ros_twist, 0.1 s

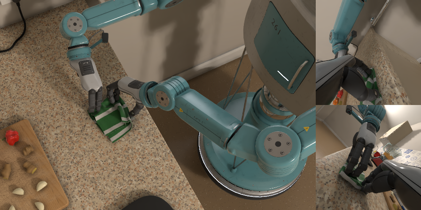R 630 -124 923, 17 40 -90, 9 90 42, 0, tips 15 39 126, 22 51 126, 3 49 126. L 558 -93 919, 33 1 -95, -30 95 -10, 48, tips 14 -15 124, 21 -78 125, 4 -78 126. Camera 788 434 2094, -24 -37 -90, -88 47 4

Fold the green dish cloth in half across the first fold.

right_twist: {linear: {x: 0.000, y: 0.001, z: 0.000}, angular: {x: 0.00, y: 0.00, z: 0.00}}
right_gripper: {position: 0.000}
right_thumb: {thumb_x: 0.000, thumb_y: 0.000, thumb_z: 0.000}
right_index: {index_x: 0.000, index_y: 0.000, index_z: 0.000}
right_middle: {middle_x: 0.000, middle_y: 0.000, middle_z: 0.000}
left_twist: {linear: {x: -0.006, y: -0.009, z: -0.008}, angular: {x: 0.06, y: -0.03, z: -0.11}}
left_gripper: {position: 0.059}
left_thumb: {thumb_x: 0.002, thumb_y: 0.025, thumb_z: 0.000}
left_index: {index_x: 0.000, index_y: -0.017, index_z: 0.000}
left_middle: {middle_x: 0.000, middle_y: -0.016, middle_z: 0.000}
